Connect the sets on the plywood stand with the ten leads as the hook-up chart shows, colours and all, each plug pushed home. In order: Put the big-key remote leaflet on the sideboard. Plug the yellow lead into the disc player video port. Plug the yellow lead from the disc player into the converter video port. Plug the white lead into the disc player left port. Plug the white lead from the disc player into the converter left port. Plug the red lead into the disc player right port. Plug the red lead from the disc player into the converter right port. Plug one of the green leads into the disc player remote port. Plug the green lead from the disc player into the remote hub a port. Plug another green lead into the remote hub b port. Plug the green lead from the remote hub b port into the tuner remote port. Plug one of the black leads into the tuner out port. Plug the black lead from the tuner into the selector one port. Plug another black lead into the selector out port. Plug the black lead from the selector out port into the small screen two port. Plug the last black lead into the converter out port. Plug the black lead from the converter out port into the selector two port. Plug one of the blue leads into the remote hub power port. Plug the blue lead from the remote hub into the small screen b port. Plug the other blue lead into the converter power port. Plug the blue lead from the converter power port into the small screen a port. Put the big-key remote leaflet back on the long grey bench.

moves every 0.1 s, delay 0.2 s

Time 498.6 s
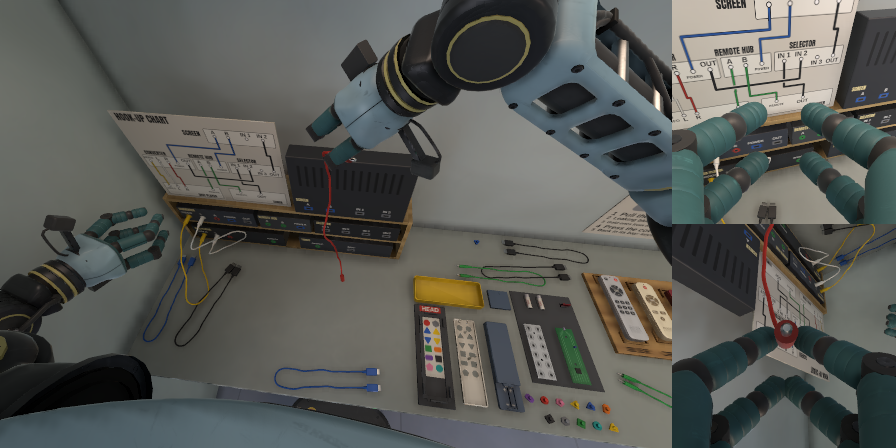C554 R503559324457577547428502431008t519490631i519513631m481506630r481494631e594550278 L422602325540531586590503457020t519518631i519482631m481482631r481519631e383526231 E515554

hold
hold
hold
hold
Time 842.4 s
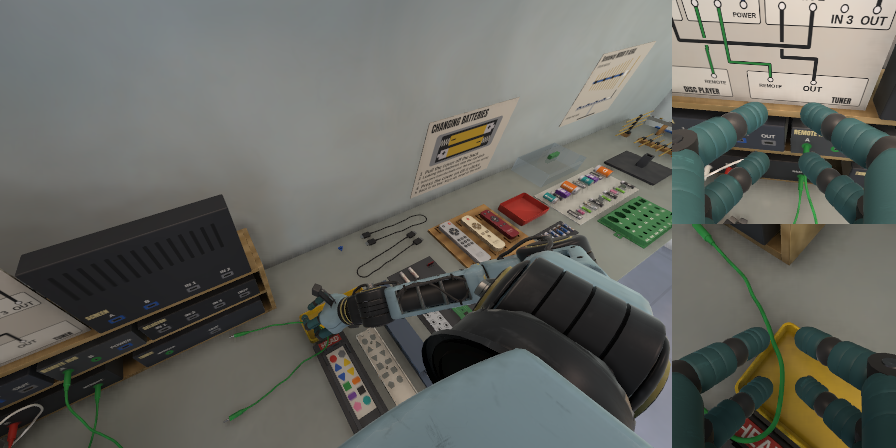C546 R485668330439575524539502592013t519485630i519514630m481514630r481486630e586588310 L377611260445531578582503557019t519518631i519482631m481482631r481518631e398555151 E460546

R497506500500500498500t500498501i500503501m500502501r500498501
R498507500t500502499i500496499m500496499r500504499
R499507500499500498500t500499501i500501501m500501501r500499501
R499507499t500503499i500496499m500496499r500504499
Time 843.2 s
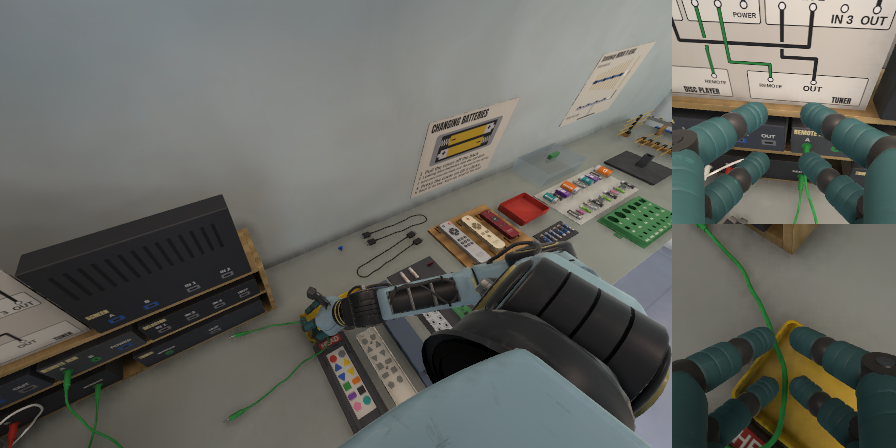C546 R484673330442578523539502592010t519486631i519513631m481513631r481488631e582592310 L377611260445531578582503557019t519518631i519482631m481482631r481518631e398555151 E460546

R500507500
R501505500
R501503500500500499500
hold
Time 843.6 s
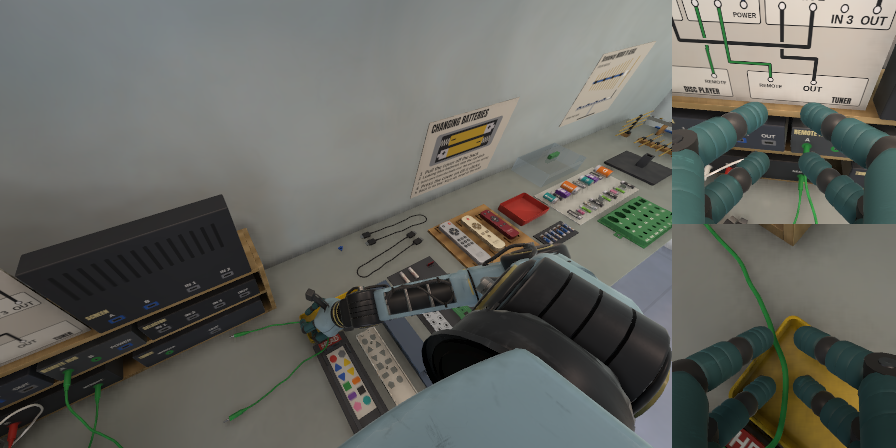C546 R484675330443579523539502592012t519486631i519514631m481514631r481487631e581593310 L377611260445531578582503557019t519518631i519482631m481482631r481518631e398555151 E460546

hold
hold
Rt500505500i500495500m500495500r500505500
hold
Rt500505500i500495500m500495500r500505500
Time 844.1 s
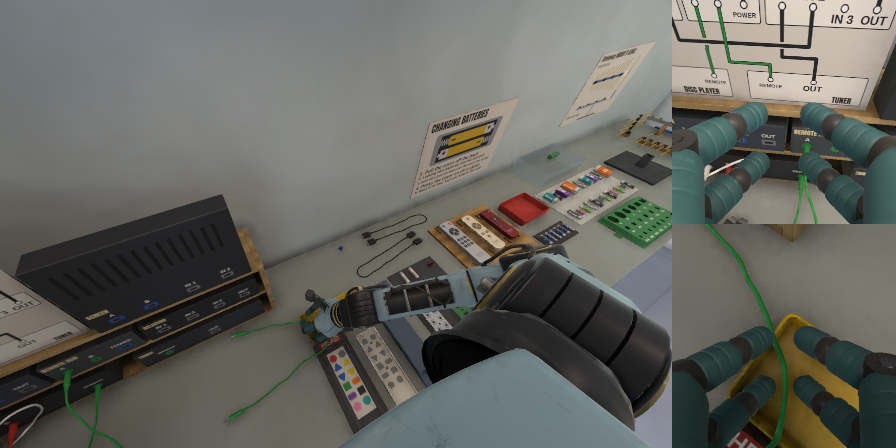C546 R484676330444580523539502592012t519486631i519514631m481514631r481487631e581594310 L377611260445531578582503557019t519518631i519482631m481482631r481518631e398555151 E460546

Rt500506500i500495500m500495500r500505500
Rt500505500i500495500m500495500r500505500
Rt500502499i500498499m500498499r500502499
Rt500505498i500492497m500492497r500508497
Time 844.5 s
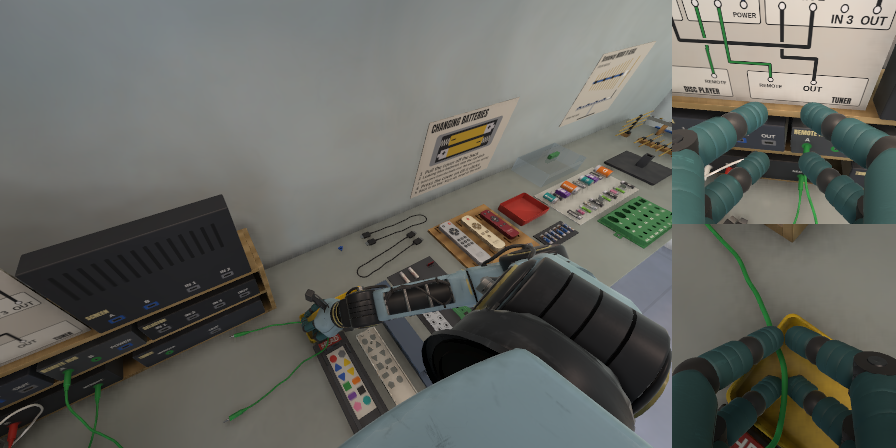C546 R484676330444580523539502592000t519493631i519508631m481508631r481493631e581594310 L377611260445531578582503557019t519518631i519482631m481482631r481518631e398555151 E460546

Rt500509496i500487494m500487494r500513494
Rt500510496i500486494m500485494r500514494
hold
hold
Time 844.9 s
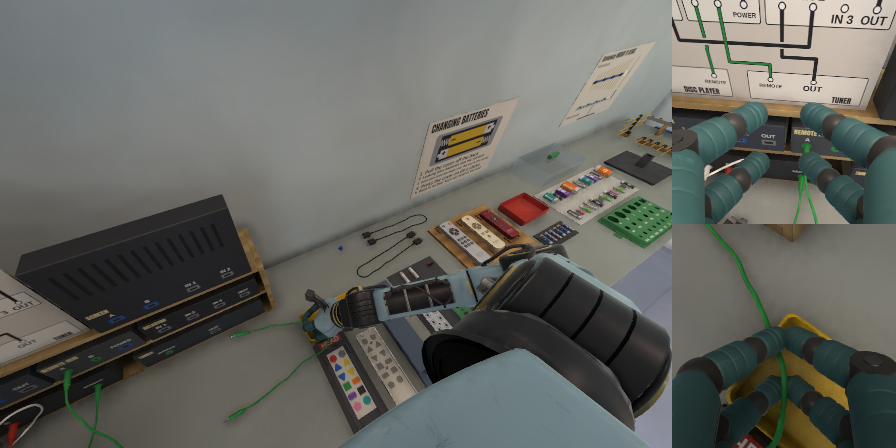C546 R484676330444580523539502592000t519495631i519506631m481506631r481494631e581594310 L377611260445531578582503557019t519518631i519482631m481482631r481518631e398555151 E460546

Ri500486493m500487493r500514493
hold
R499495499500500501500
R498489498500499502500
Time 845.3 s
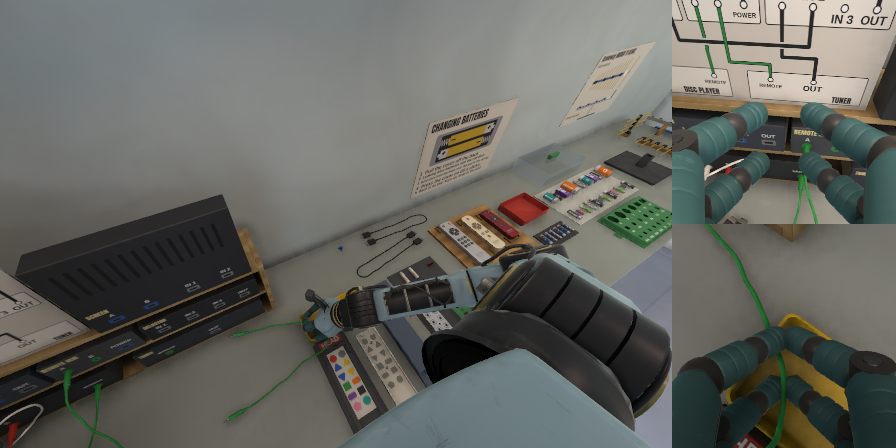C546 R484676330444580523539502592000t519495631i519506631m481506631r481494631e581594310 L377611260445531578582503557019t519518631i519482631m481482631r481518631e398555151 E460546

R496479497501498503500
R495470495502497504500
R493464493502497505500e508484507
R491461493502497506500e507483508
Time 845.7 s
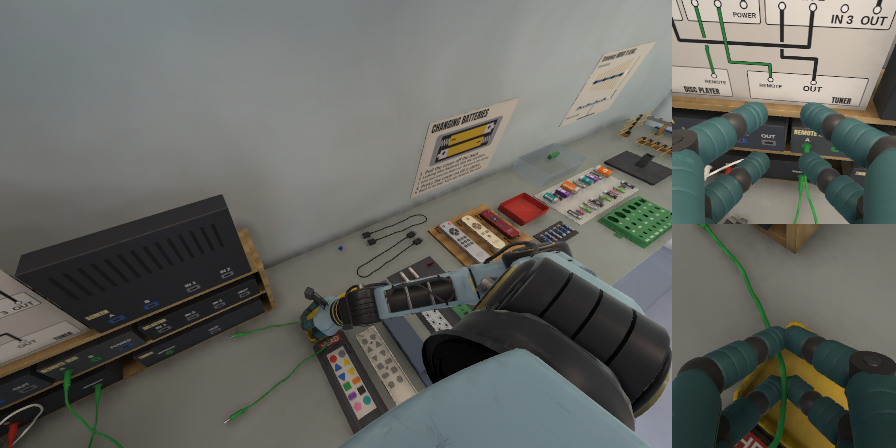C546 R483672329442578522538502592000t519495631i519506631m481506631r481494631e582592310 L377611260445531578582503557019t519518631i519482631m481482631r481518631e398555151 E460546

R489459492502496507500
R487459492502496507500
R484460492502496507500
R482461492502496507500
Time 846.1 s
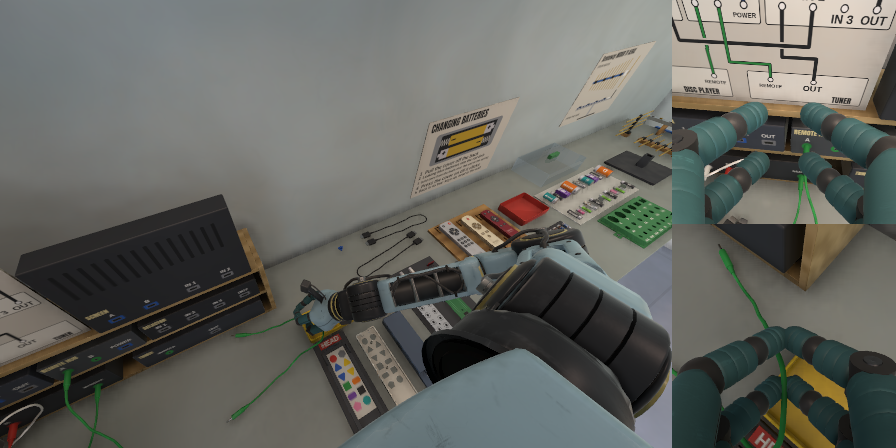C546 R480659327436574522535502594000t519495631i519506631m481506631r481494631e584587312 L377611260445531578582503557019t519518631i519482631m481482631r481518631e398555151 E460546

R480462491502496507500
R480463491502496507500
R480463490502496507500
R480463490502496507500
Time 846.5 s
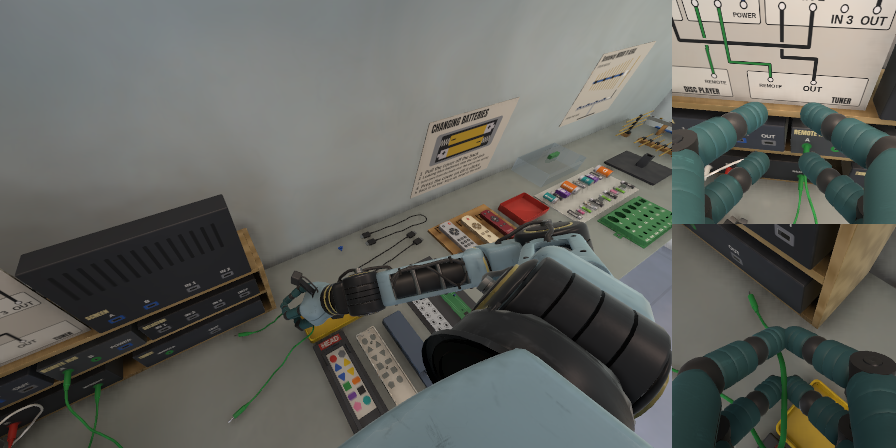C546 R472645324430568520530502595000t519495631i519506631m481506631r481494631e584585314 L377611260445531578582503557019t519518631i519482631m481482631r481518631e398555151 E460546

R480463490502496507500
R480463490502496507500
R480463491502496507500e491502506
R480462492502496507500e490501507
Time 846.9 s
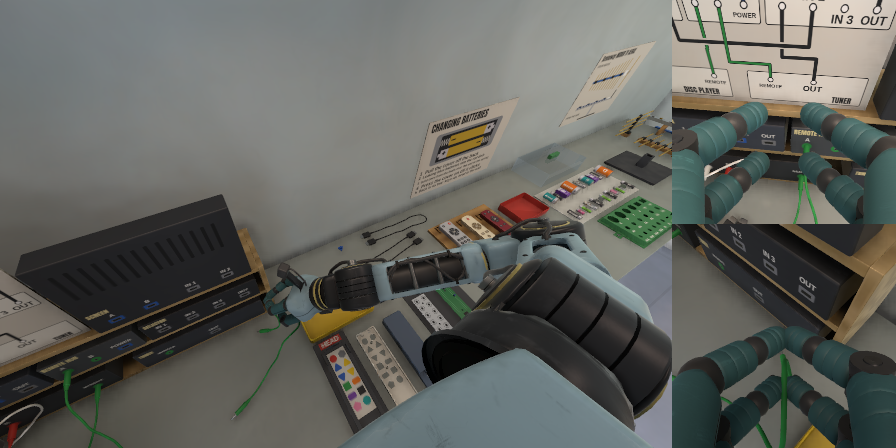C546 R466635322425563519526502596000t519495631i519506631m481506631r481494631e583585315 L377611260445531578582503557019t519518631i519482631m481482631r481518631e398555151 E460546

R481461493502496507500e490500508
R483458493502496506500
R485456494501496506500
R487455495501496506500
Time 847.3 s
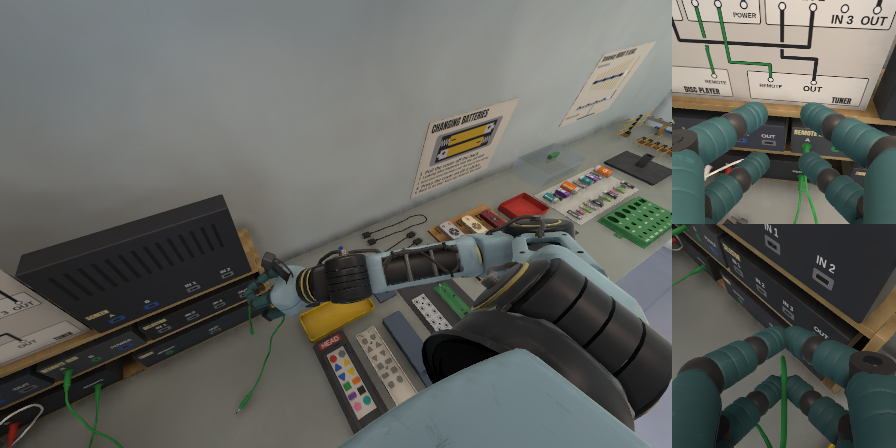C546 R460622319420557517522502598000t519495631i519506631m481506631r481494631e580586317 L377612260445531578582503557019t519518631i519482631m481482631r481518631e398555151 E460546

R488456496501496506500
R489457496501496505500
R489459495501495505500
R488461494501495505500
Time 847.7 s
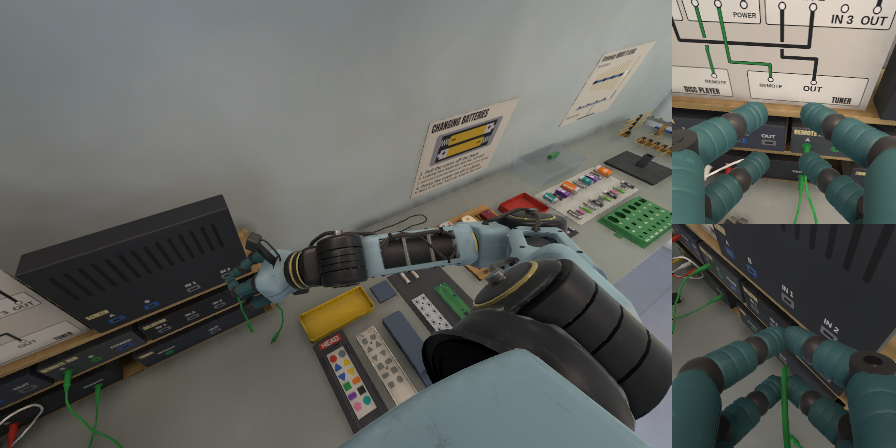C546 R454606318415551514517502599000t519495631i519506631m481506631r481494631e576584321 L377612260445531578582503557019t519518631i519482631m481482631r481518631e398555151 E460546

R487467494501496505500
R489475494
R492483495
hold
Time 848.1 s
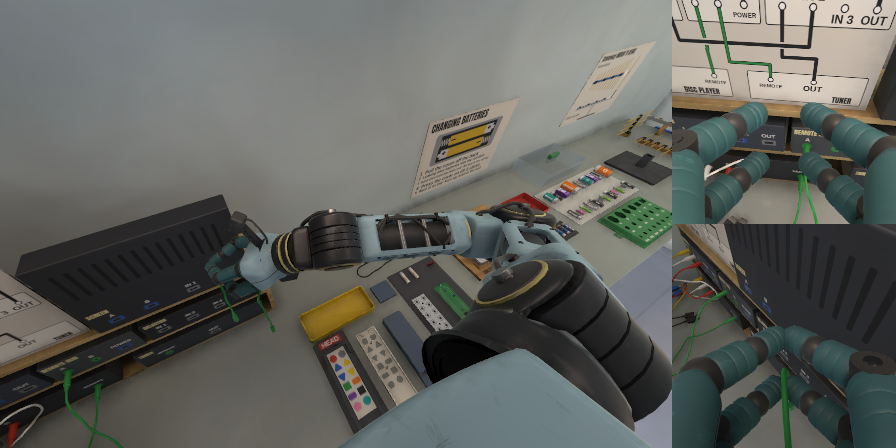C546 R450596316413548510513502599000t519495631i519506631m481506631r481494631e573584323 L377612260445531578582503557019t519518631i519482631m481482631r481518631e398555151 E460546

hold
hold
hold
hold
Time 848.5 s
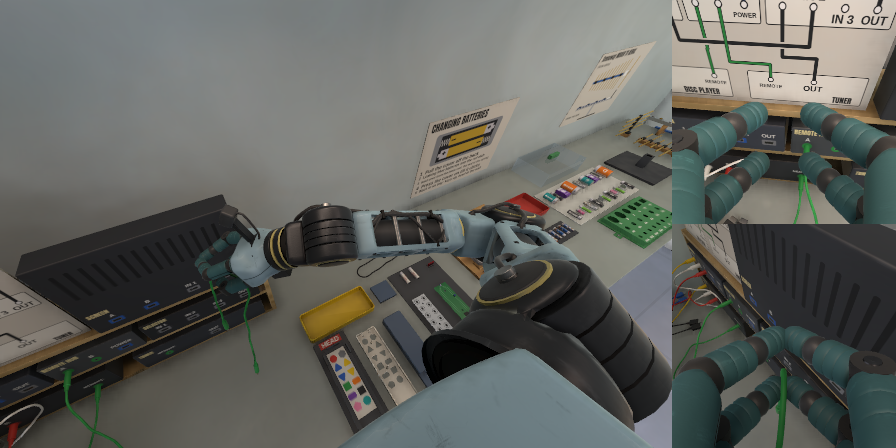C546 R449593315412547510512502599000t519495631i519506631m481506631r481494631e570585324 L377612260445531578582503557019t519518631i519482631m481482631r481518631e398555151 E460546

hold
hold
hold
hold
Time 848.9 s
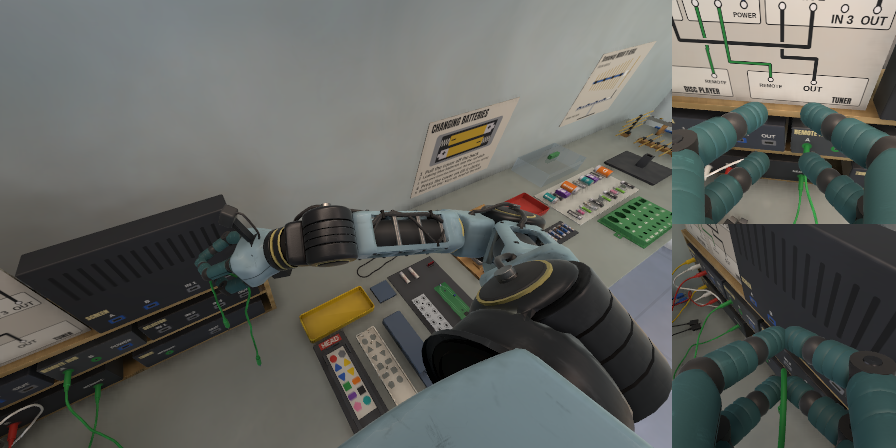C546 R449593315412547510512502599000t519495631i519506631m481506631r481494631e570585324 L377612260445531578582503557019t519518631i519482631m481482631r481518631e398555151 E460546

hold
hold
hold
hold
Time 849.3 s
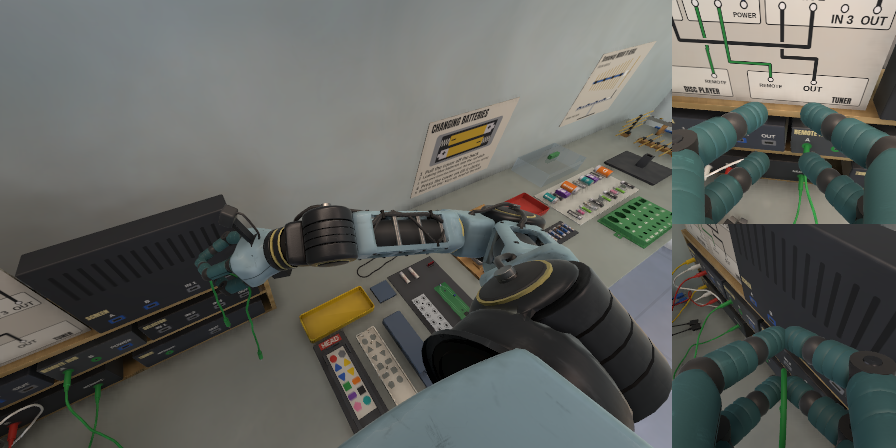C546 R449593315412547510512502599000t519495631i519506631m481506631r481494631e570585324 L377612260445531578582503557019t519518631i519482631m481482631r481518631e398555151 E460546

hold
R501505499
R500513497500499499500e501501499
R499523494e499507497
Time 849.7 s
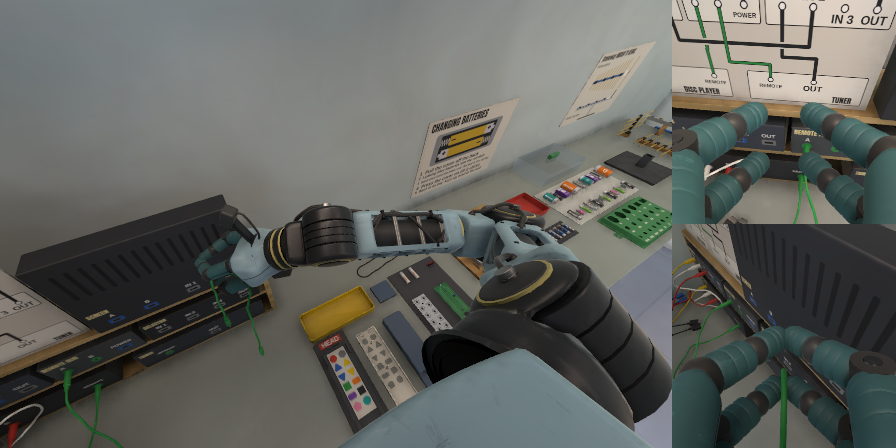C546 R449593315412547510512502599000t519495631i519506631m481506631r481494631e570585324 L377612260445531578582503557019t519518631i519482631m481482631r481518631e398555151 E460546

R497530490500499498500e497512494
R495533485500498497500
R493533480500498497500
R490532477500498497500
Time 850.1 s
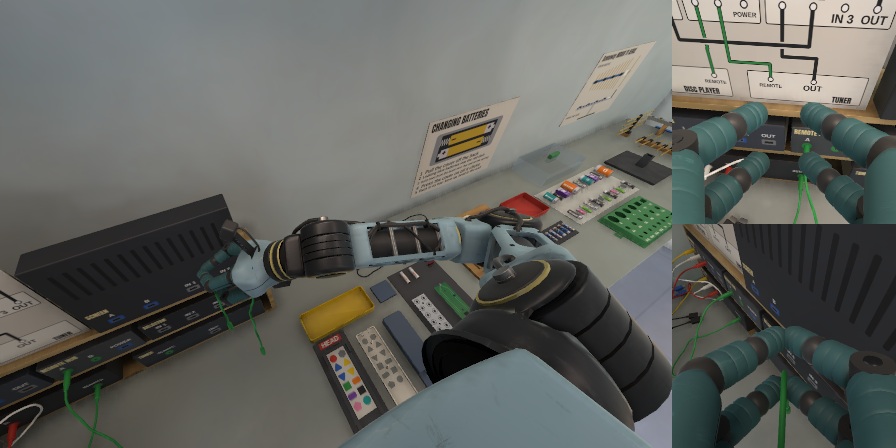C546 R448600313413548509511502599000t519495631i519506631m481506631r481494631e570587323 L377611260445531578582503557019t519518631i519482631m481482631r481518631e398555151 E460546

R489531474500498497500
R487530472500498497500
R487530471500498497500
R487529473
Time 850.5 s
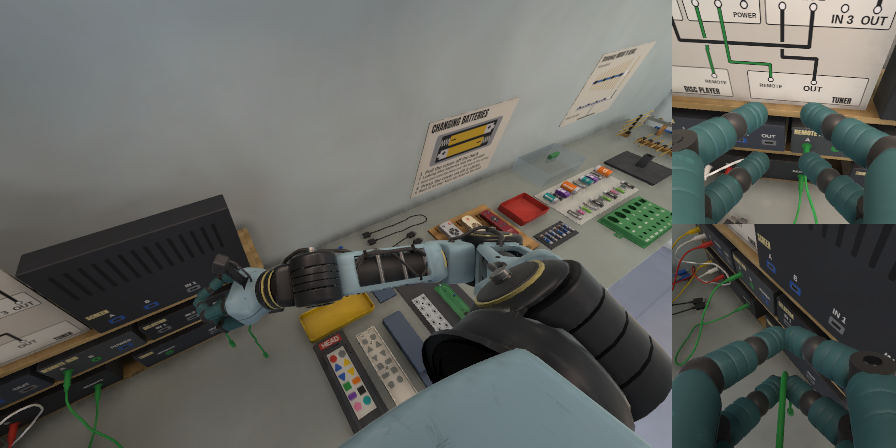C546 R444612305414551507509501600000t519495631i519506631m481506631r481494631e564597318 L377612260445531577582503557019t519518631i519482631m481482631r481518631e398555151 E460546

R487529474499498498500
R487529475499498498500e483519486
R488530475e483517486
R488530474500499498500
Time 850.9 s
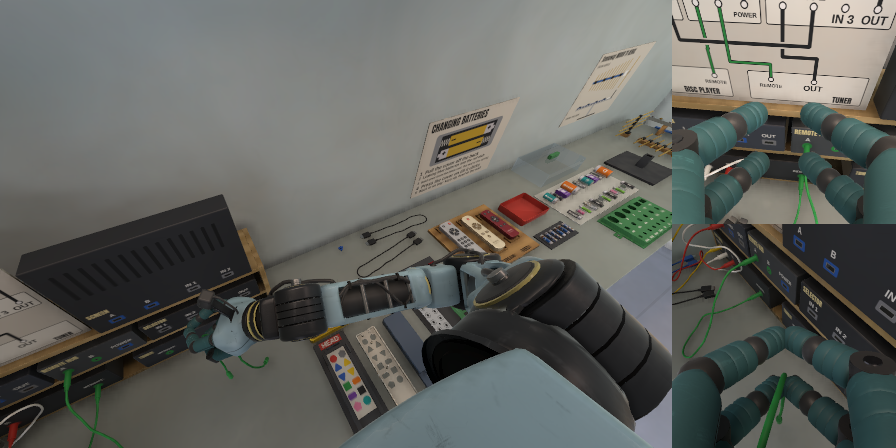C546 R439622297416554505507501600000t519495631i519506631m481506631r481494631e559604313 L377612260445531577582503557019t519518631i519482631m481482631r481518631e398555151 E460546

R487529473500499498500
R487529473500499498500
R487530473500498498500
R487530474500498498500
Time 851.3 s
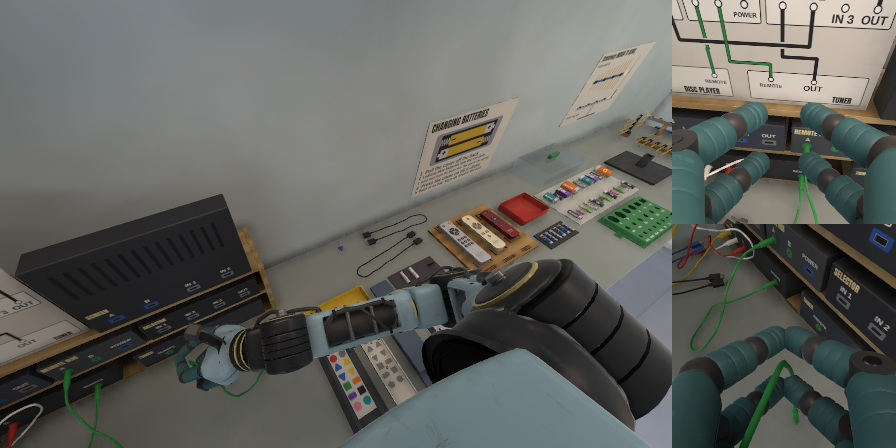C546 R435630290417555504506501600000t519495631i519506631m481506631r481494631e555608309 L377611260445531577582503557019t519518631i519482631m481482631r481518631e398555151 E460546

R488530475500497498500
R488529475500497497500
R488529474500497497500e482508486
R488528473500496497500
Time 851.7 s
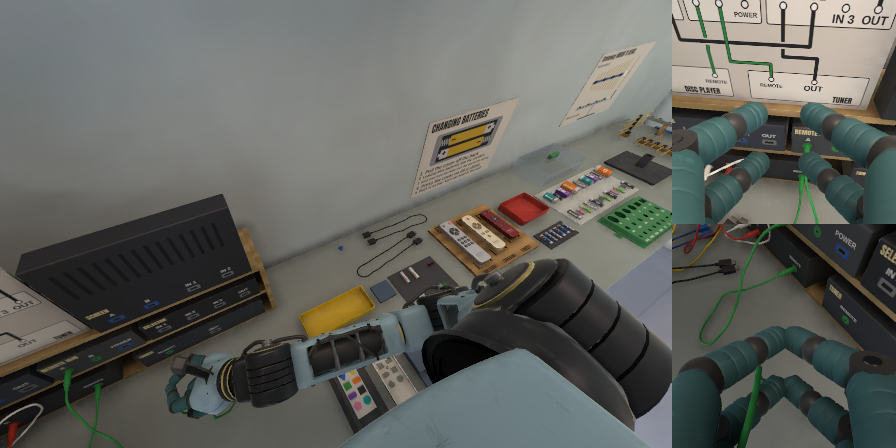C546 R430642280418558502503501600000t519495631i519506631m481506631r481494631e548614301 L377611260445531577582503557019t519518631i519482631m481482631r481518631e399555151 E460546

R488528473499496497500
R488527473500496497500
R488527474500496497500
R488528474500496497500
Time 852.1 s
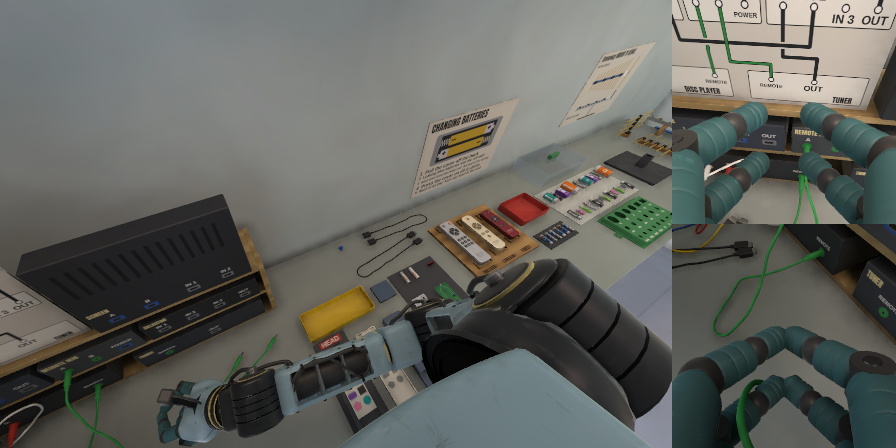C546 R426651272420560499500501600000t519495631i519506631m481506631r481494631e543617296 L377611260445531577582503557019t519518631i519482631m481482631r481518631e399555151 E460546

R488529475500496497500
R489531476500496497500
R489532477500496497500e479502486
R490532478500497497500e478501486
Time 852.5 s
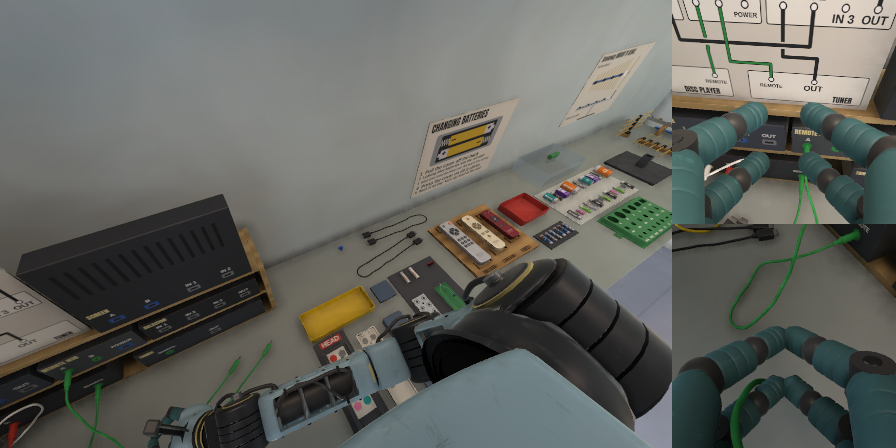C546 R422660265422563496496501600000t519495631i519506631m481506631r481494631e538618292 L377611260445531577582503557019t519518631i519482631m481482631r481518631e399555151 E460546

R490530479500497497500e478501486
R492526482500497497500
R495521486
R498513491
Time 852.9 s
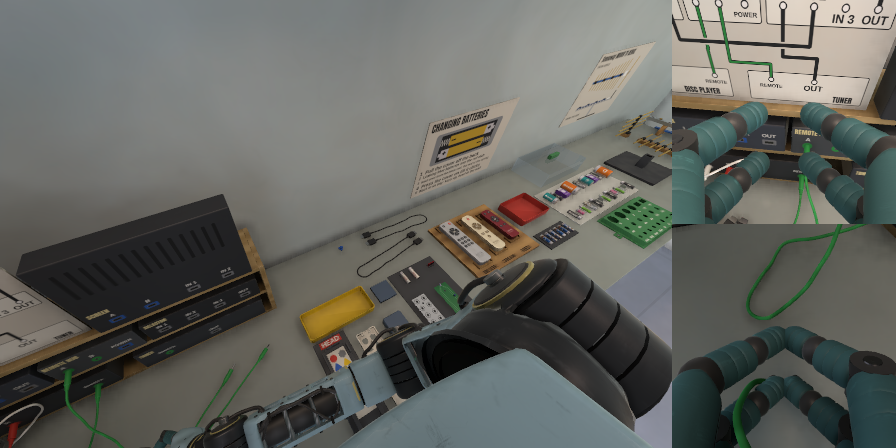C546 R418670258424565494492501600000t519495631i519506631m481506631r481494631e532619287 L378611260445531577582503557019t519518631i519482631m481482631r481518631e399555151 E460546

hold
R501502498
hold
hold
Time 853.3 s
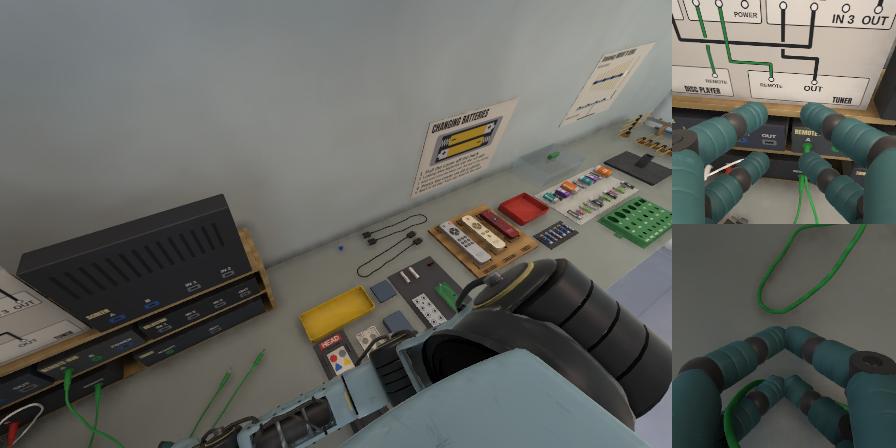C546 R417674255425566492491501600000t519495631i519506631m481506631r481494631e528619284 L378611260445531578582503557019t519518631i519482631m481482631r481518631e399555151 E460546

hold
hold
hold
hold
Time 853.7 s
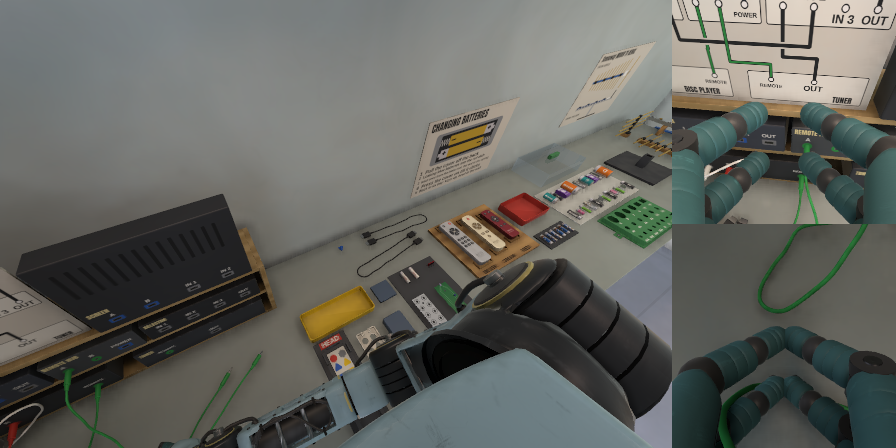C546 R417675255426566492491501600000t519495631i519506631m481506631r481494631e528619284 L378611260445531578582503557019t519518631i519482631m481482631r481518631e399555151 E460546

hold
hold
hold
hold
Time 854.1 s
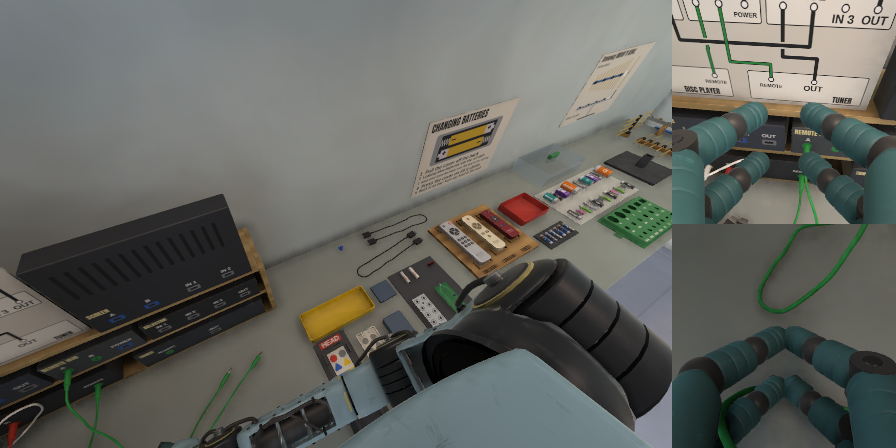C546 R417674255426566492491501600000t519495631i519506631m481506631r481494631e528619284 L378611260445531578582503557019t519518631i519482631m481482631r481518631e399555151 E460546

hold
R501499501500500497500t500508496i500487494r500513494
R501498502500500494500t500505497i500491495m500491495r500509495
R502493503500500492500t500490499i500507499m500508499r500493499
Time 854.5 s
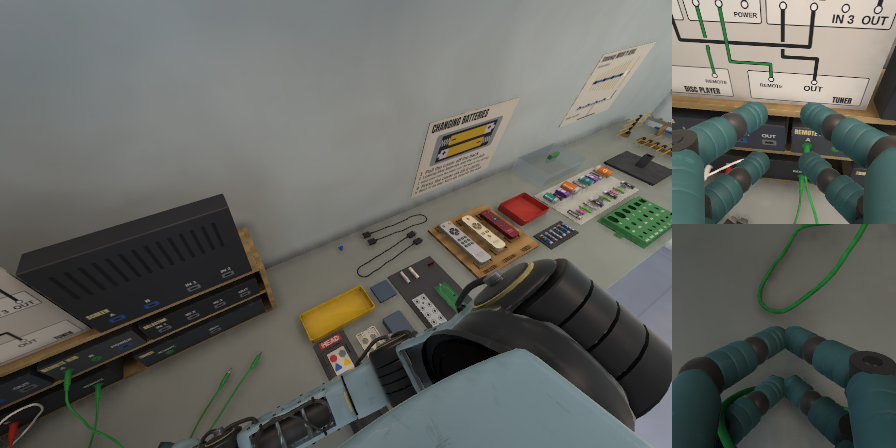C546 R417675255426567492491501600000t519495631i519506631m481506631r481494631e528619284 L377611260445531578582503557019t519518631i519482631m481482631r481518631e399555151 E460546

R504489503500500490500t500494500i500504500m500505500r500495500
R508482503500500490500t500483501i500517501m500517501r500483501
R511476504500500490500t500494501i500508501m500508501r500492501
R514473504501500490500t500485500i500517500m500517500r500483500
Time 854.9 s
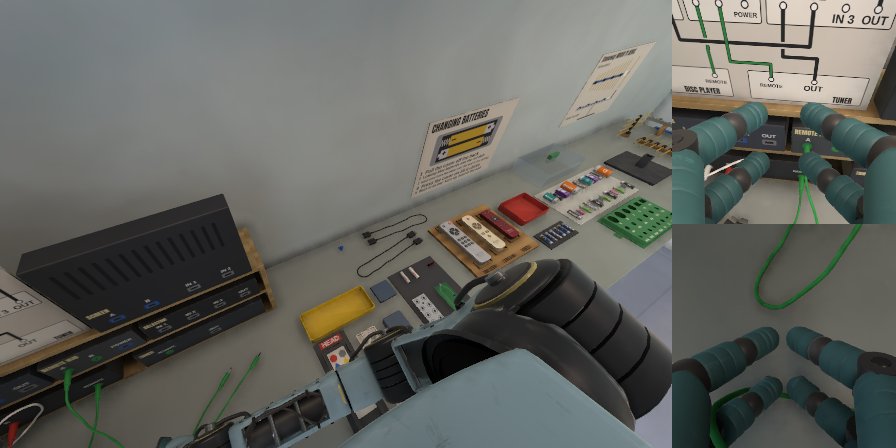C546 R418672256433574493491502600010t519486631i519512631m481512631r481488631e526618286 L378611260445531578582503557019t519518631i519482631m481482631r481518631e399555151 E460546

R515472506501500492500t500496500i500505500m500505500r500495500e499495514
R515472507t500486500i500514500m500514500r500485500
R515473509500500500500t500496500i500505500m500505500r500495500
R514474511500500503500t500485500i500515500m500515500r500484500
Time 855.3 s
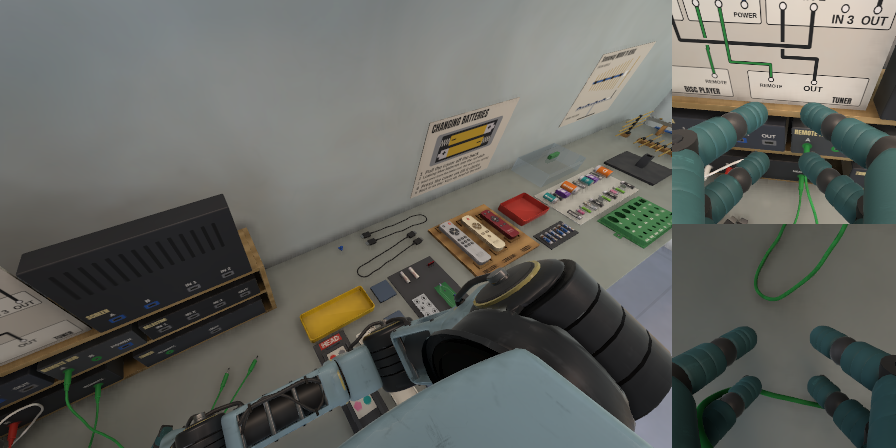C546 R422665257439579493492502600032t519476631i519524631m481524631r481476631e526617289 L378611260445531578582503557019t519518631i519482631m481482631r481518631e399555151 E460546

R514475512500500504500t500496500i500505500m500505500r500495500
R513476514500500505500t500486500i500515500m500515500r500485500
R512479516500500505500t500496500i500505500m500505500r500495500
R510482514500500504500t500489500i500512500m500512500r500488500
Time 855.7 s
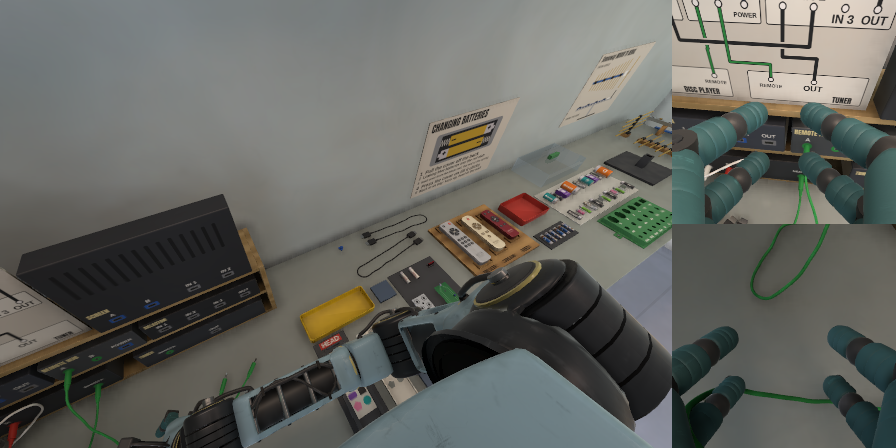C546 R426656261437578493491502600055t519464632i519535631m481535631r481465631e530617293 L378611260445531578582503557019t519518631i519482631m481482631r481518631e399555151 E460546

R508486512500500504500
R505491507
R504495504t500498499
hold
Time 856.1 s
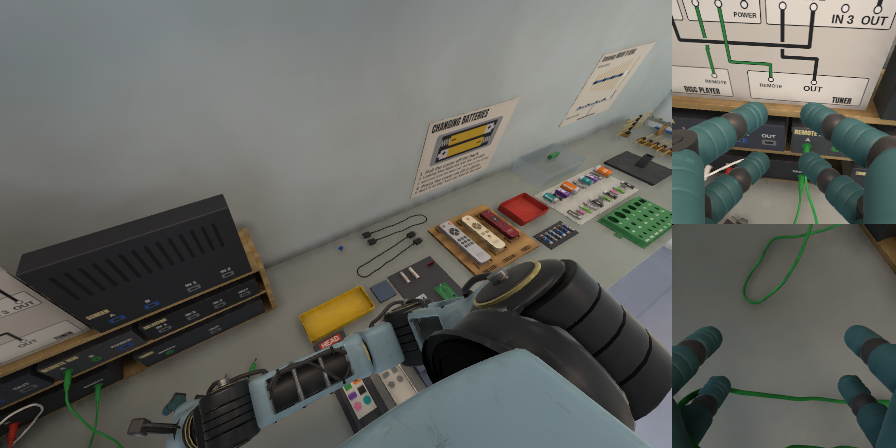C546 R428651265434575493491502600077t519453632i519546632m481546632r481454632e535616297 L377612260445531578582503557019t519518631i519482631m481482631r481518631e399555151 E460546

hold
hold
hold
hold
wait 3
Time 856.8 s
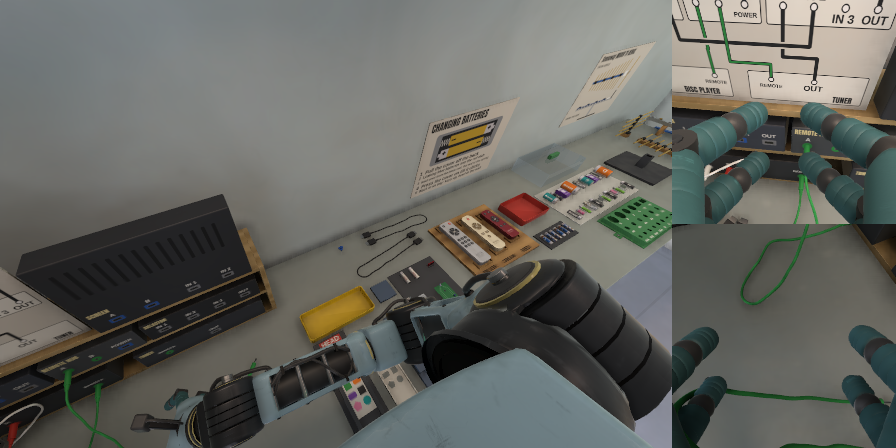C546 R429650266433574493491502600080t519452631i519548632m481548632r481452632e536616298 L377611260445531578582503557019t519518631i519482631m481482631r481518631e399555151 E460546

R498503498500499497500t500497500i500503499m500503499r500497499
R494506495500498493500t500494500i500506499m500506499r500494499
R489510491501497488500t500492501i500508500m500508500r500492500
R486512488501495485500t500495500i500505500m500505500r500495500e460494495
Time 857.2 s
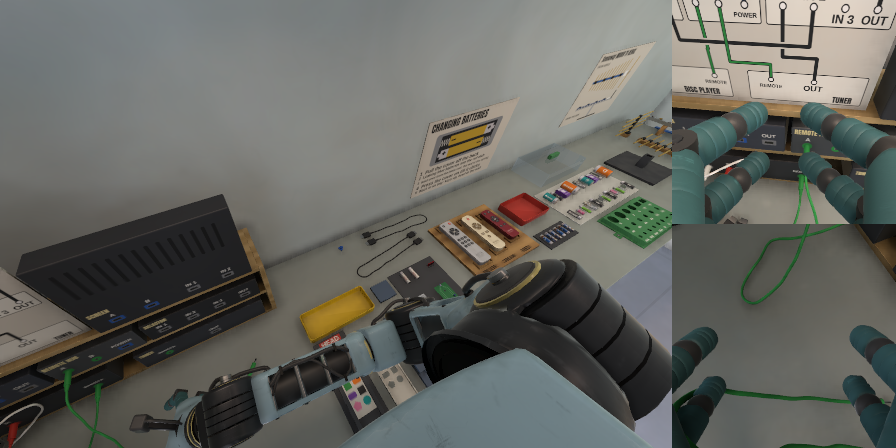C546 R428651265434575493491502600083t519451631i519549631m481549631r481451631e536616298 L377611260445531578582503557019t519518631i519482631m481482631r481518631e398555151 E460546

R486513488502494482500t500491500i500509500m500509500r500490500
R488512490502494481500t500494500i500506500m500506500r500494500
R492510493503494481500t500494500i500507500m500507500r500493500
R495509496503494481500t500497500r500496500
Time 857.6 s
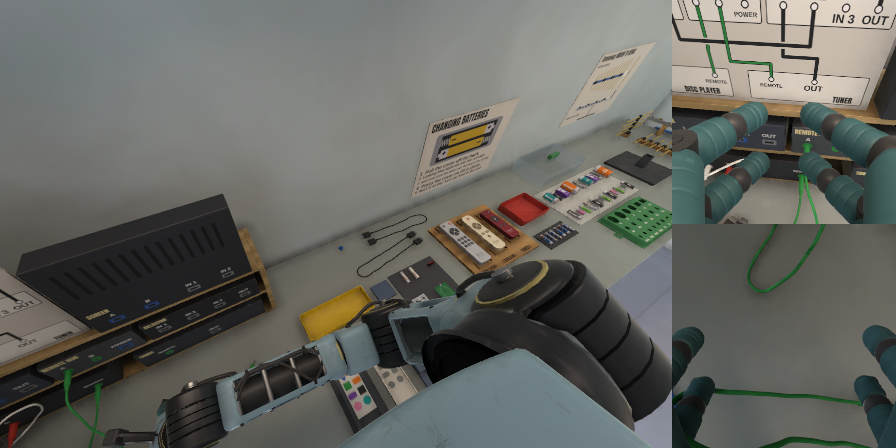C546 R424655262448585491486502599101t519441631i519558631m481558631r481442631e525614296 L377611260445531577582503557019t519518631i519482631m481482631r481518631e399555151 E460546

R497508498504494481500
R497507498504494481500
R499504498503495486500e472484498
Re480484508
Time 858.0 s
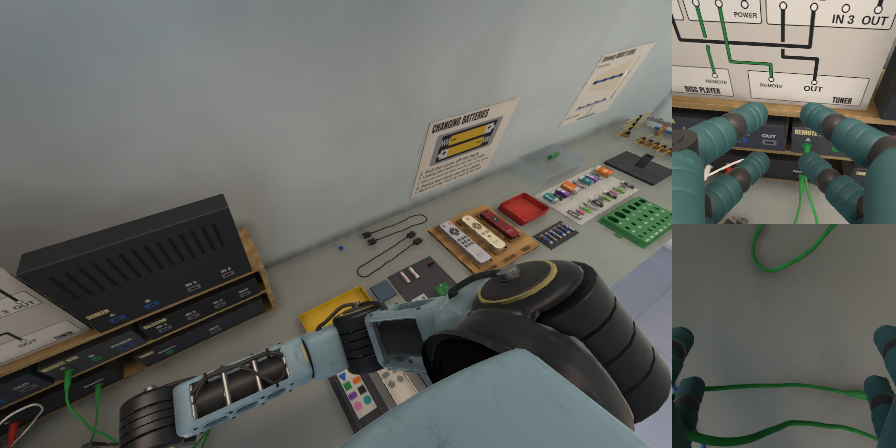C546 R423659261468594492480502598111t519436631i519563631m481563631r481437631e513611293 L378611260445531577582503557019t519518631i519482631m481482631r481518631e399555151 E460546

R501501501501498495500e485484512
R500502502501498492500e481484504
R499503502502496488500
R498502501503496487500
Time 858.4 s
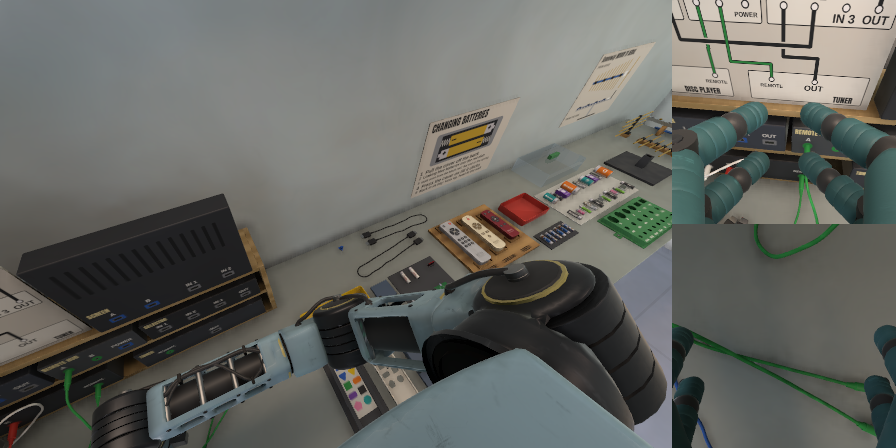C546 R422660260480598493476502597111t519436631i519563631m481563631r481436631e504605294 L378611260445531578582503557019t519518631i519482631m481482631r481518631e399555151 E460546

R498501500503496489500
hold
hold
hold
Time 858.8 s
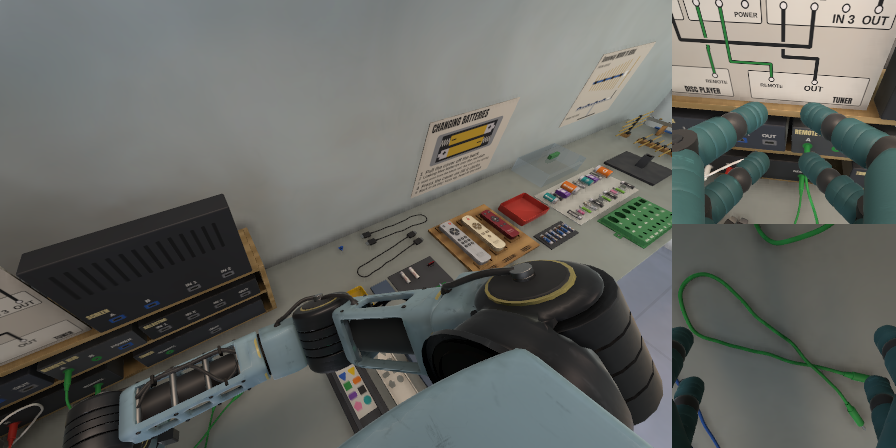C546 R422661261493600495472502596111t519436631i519563631m481563631r481436631e498601291 L378611260445531578582503557019t519518631i519482631m481482631r481518631e399555151 E460546

hold
hold
hold
R503493502499500503500t500501501i500498501m500498501r500502501
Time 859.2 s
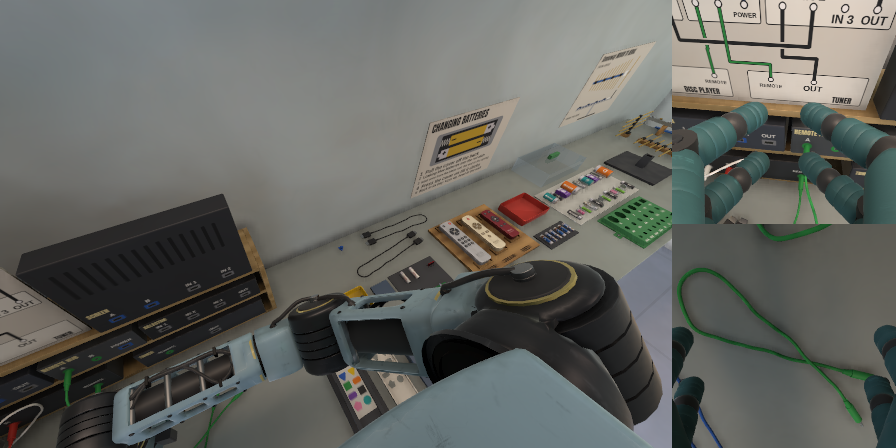C546 R422661261493600496472502596111t519436631i519563631m481563631r481436631e497600290 L378611260445531578582503557019t519518631i519482631m481482631r481518631e399555151 E460546

R506486505498501507500t500505501i500492502m500492502r500508502 Lr500499500
R511478511496501513500t500504500i500495500m500495500r500504500 L502501500
R516473516495502518500t500509499i500491499m500491499r500508499 L503503500i500501500
R520471521494502521500t500501500i500499500m500498500r500501500 L504506500
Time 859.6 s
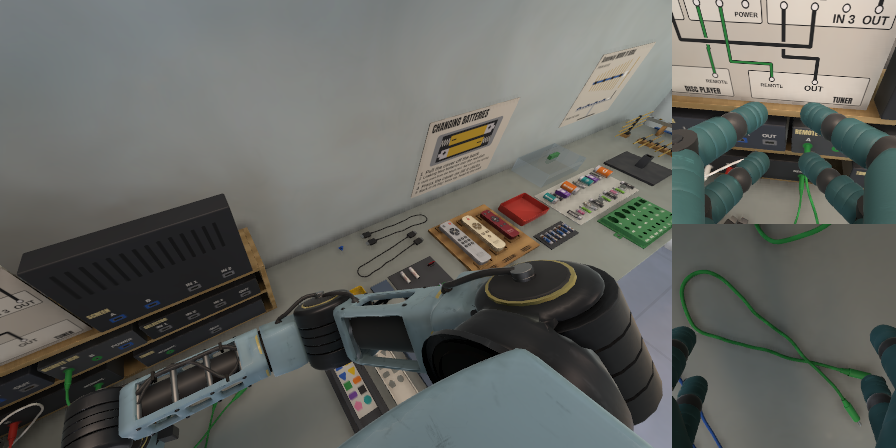C546 R423658262487599494472502596102t519440632i519558632m481558632r481441632e501602295 L378611260445531578582503557019t519518631i519482631m481482631r481518631e399555151 E460546

R522472524494502522500t500505501i500492501m500491501r500509501 L505508499t500499500i500502500m500501500r500499500
R523475526494502522500t500504499i500497499m500496499r500503499 L505510499i500501500
R523479528494502522500t500510499i500492499m500492499r500509499e560504530 L505511499
R526484530494501522500t500509499i500493499m500498499r500507499e566500528 L507513500500504500500
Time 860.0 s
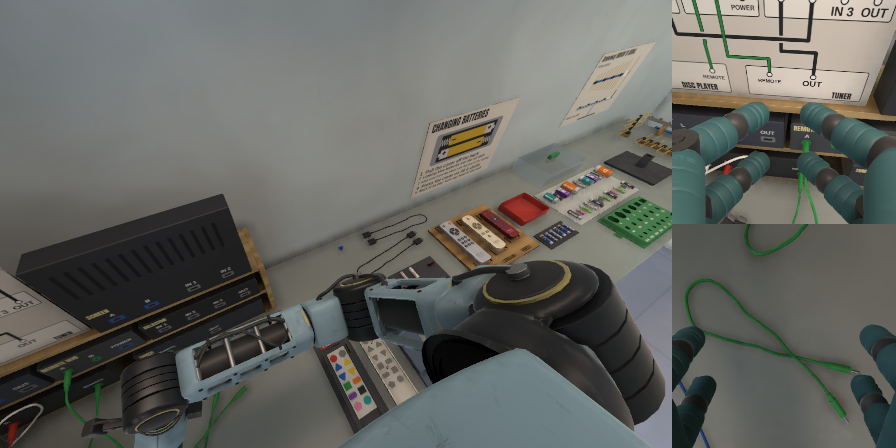C546 R427650268467594489474502597093t519445632i519553632m481553632r481446632e513605303 L378613260445531578582503557018t519517631i519483631m481483631r481517631e398556151 E460546

R529488533494500523500t500505500i500497500m500496500r500507500 L510516501500507500500
R534492538494500523500t500505500i500496500m500495500r500504500 L513520503500510500500
R537493543494500523500t500505500i500496500r500504500 L517524504500512500500
R540495546495500523500t500505500m500496500r500504500 L521528506500512500500
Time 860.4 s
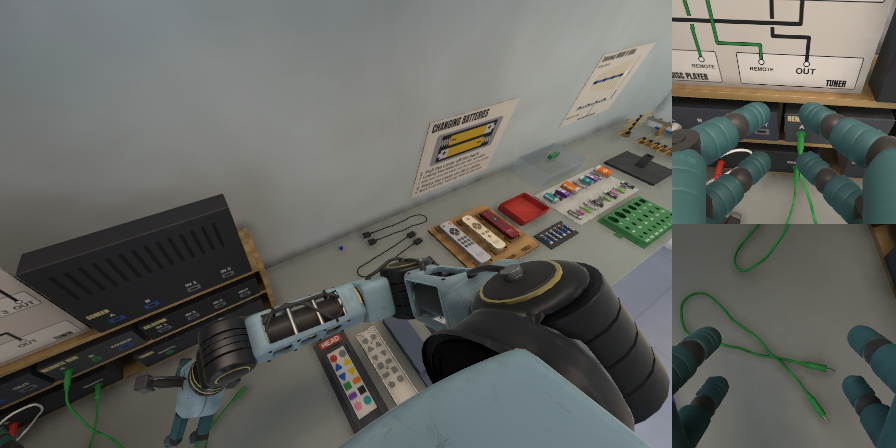C546 R434644278445582483475503597077t519454631i519547631m481548631r481454631e533606312 L380618260448531580584503553017t519517631i519484631m481483631r481516631e398558152 E460546

R540496548495500523500t500505500i500496500m500496500r500504500 L524532506500512500500
R539497548495500523500t500505500i500496500m500495500r500504500e565457515 L526535507500512500500
R536497546495500523500t500505500i500496500r500504500 L527537507499512500500
R530497537495500519500t500505500i500496500m500495500r500504500 L523531506499510500500
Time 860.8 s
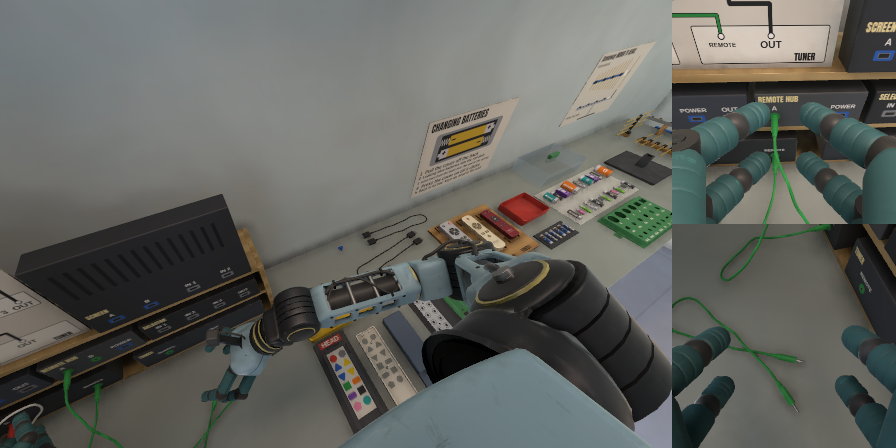C546 R446642293425562478474502596065t519461631i519542631m481542631r481459631e563597319 L387629262461530587591503540017t519517631i519484631m481483631r481516631e396564155 E460546

R521498528496501515500i500495500m500495500r500504500 L518523505499508500500
R514498518497500512500i500495500m500495500r500505500e497457525 L514517503500506500500
R514500519498502509500i500495500e486452529 L513514503500505500500
R515501521499503508500t500503499i500496499m500495499r500504499e484455526 L512513502500504499500
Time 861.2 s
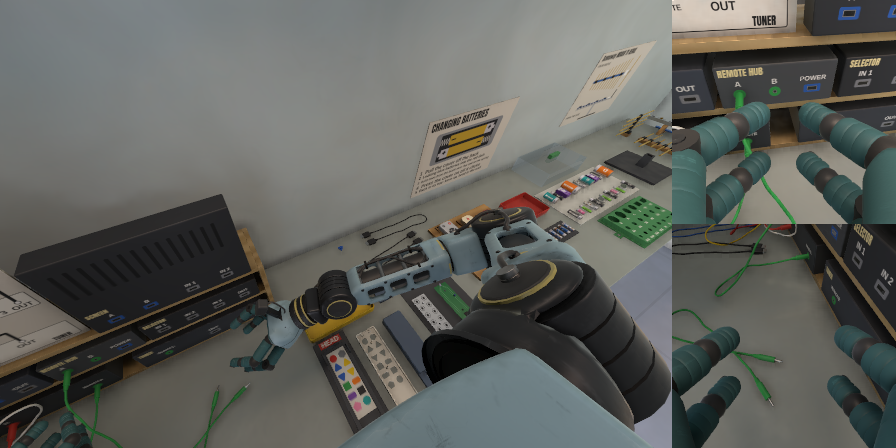C546 R453641302416547474472503596057t519465631i519538631m481537631r481462631e571586323 L393637264469531590595503532017t519517631i519484631m481483631r481516631e395568158 E460546

R518502524499502508500t500501500i500499500m500499500r500501500 L514515504500505500500
R522502524498501511500t500504499i500494499m500494499r500506499 L519520506499506500500
R525502524497499514500t500500501i500499500m500499500r500501500 L526526509499507500500
R527503523496498515500m500501500 L531531512499507500500
